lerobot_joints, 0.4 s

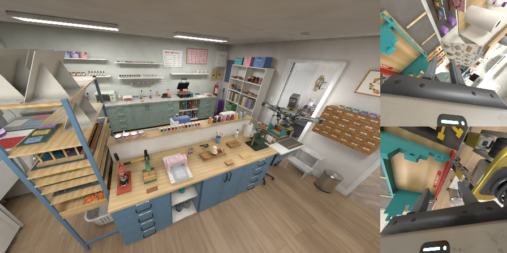R joints 111 33 -104 136 -74 62 -15, 246 -41 172, -11 24 -97, -92 -38 1, 67. L joints 114 52 -103 107 -64 47 -90, 484 90 290, 31 -64 -71, 51 -52 69, 30. Torso joints 474. Base. Camera 2803 784 1199, -50 -71 -49, -84 55 5
{"right_j1.pos": 111.5, "right_j2.pos": 33.5, "right_j3.pos": -103.7, "right_j4.pos": 136.1, "right_j5.pos": -74.1, "right_j6.pos": 61.9, "right_j7.pos": -15.0, "right_grip.pos": 61, "left_j1.pos": 114.0, "left_j2.pos": 51.6, "left_j3.pos": -103.2, "left_j4.pos": 106.9, "left_j5.pos": -64.4, "left_j6.pos": 47.3, "left_j7.pos": -90.5, "left_grip.pos": 27, "t1.pos": 474.4, "forward.pos": 0.0, "left.pos": 0.0, "turn_left.pos": 0.0}

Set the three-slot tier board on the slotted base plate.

{"right_j1.pos": 106.5, "right_j2.pos": 53.9, "right_j3.pos": -106.5, "right_j4.pos": 131.7, "right_j5.pos": -69.4, "right_j6.pos": 74.4, "right_j7.pos": -63.7, "right_grip.pos": 61, "left_j1.pos": 113.9, "left_j2.pos": 51.5, "left_j3.pos": -103.3, "left_j4.pos": 106.9, "left_j5.pos": -64.5, "left_j6.pos": 47.2, "left_j7.pos": -90.5, "left_grip.pos": 27, "t1.pos": 475.3, "forward.pos": 0.0, "left.pos": 0.0, "turn_left.pos": 0.0}
